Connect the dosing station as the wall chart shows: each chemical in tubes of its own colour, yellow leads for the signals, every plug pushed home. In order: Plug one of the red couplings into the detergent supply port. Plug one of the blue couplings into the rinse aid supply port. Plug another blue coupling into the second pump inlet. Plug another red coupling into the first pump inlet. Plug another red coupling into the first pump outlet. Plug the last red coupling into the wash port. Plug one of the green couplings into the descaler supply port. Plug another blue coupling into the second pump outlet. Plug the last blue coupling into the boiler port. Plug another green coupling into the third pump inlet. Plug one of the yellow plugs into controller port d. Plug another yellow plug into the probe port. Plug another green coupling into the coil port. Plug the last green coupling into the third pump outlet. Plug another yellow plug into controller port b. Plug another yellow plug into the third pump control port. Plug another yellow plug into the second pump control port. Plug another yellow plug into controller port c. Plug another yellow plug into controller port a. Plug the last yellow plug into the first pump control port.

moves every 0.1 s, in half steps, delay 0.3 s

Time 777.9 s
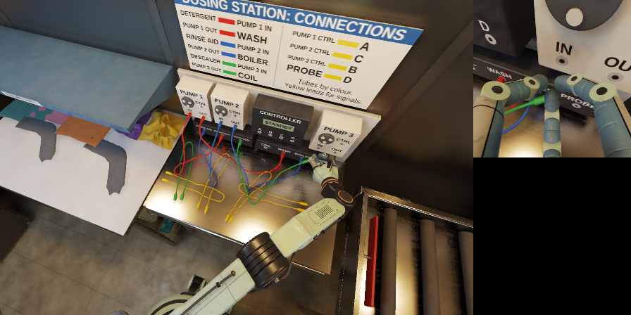C561 R581708362499540592589542482008t500486646i510506646m491505645e513652260

R496500496482510500500
R497500494478514502500
R495504494476518502500
R491506491474522500500
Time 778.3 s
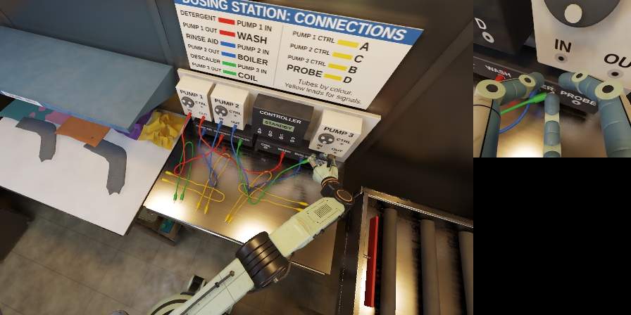C561 R581709361502544590588542478022t500480646i516509646m484509647e512651260

R491508491474526498500
R492510495476528496500
R494514496480528494500
R492516495485530491500
